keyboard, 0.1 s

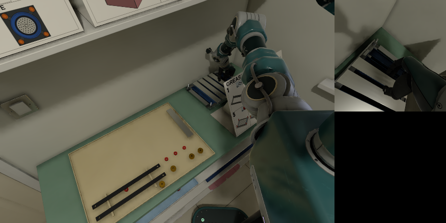R 300 736 886, -11 99 -9, 82 14 56, 35, tips 15 22 124, 24 72 125, 6 72 125, -10 40 66, -22 39 59. Base. Camera 1649, -5 76 65, 100 7 0

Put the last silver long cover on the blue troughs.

> a6 r4 s5 z4 index 0 1 0
